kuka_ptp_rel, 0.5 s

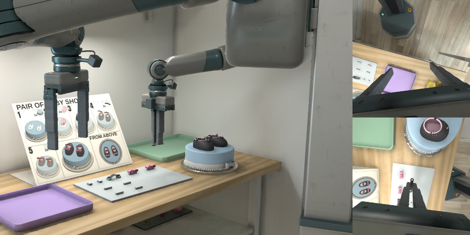R joints 27 60 -47 100 62 -81 -32, 496 -448 131, -1 1 -100, -89 46 2, 10. L joints 73 36 -91 117 -107 87 -98, 503 137 266, 0 0 -100, 0 100 0, 128. Torso joints 945. Base. Camera -131 1167 549, 32 -93 -19, -94 -33 2

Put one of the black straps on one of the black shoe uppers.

R: PTP_REL {A1 -11.63, A2 15.68, A3 2.02, A4 2.37, A5 8.29, A6 14.31, A7 -6.21}
R: GRIP(7.6)
L: PTP_REL {A1 -0.01, A2 0.01, A3 0.00, A4 -0.11, A5 0.03, A6 -0.04, A7 -0.12}
